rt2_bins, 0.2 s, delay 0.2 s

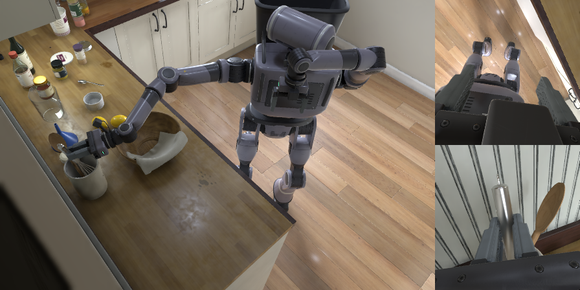R 529 -817 228, 44 -89 -12, -89 -45 5, 19. L 337 -58 332, 0 0 -100, 0 -100 0, 94. Camera 1218 -273 1193, -62 -2 -78, -7 100 2

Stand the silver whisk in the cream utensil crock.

0 128 128 127 128 128 128 219 128 128 128 128 128 128 0
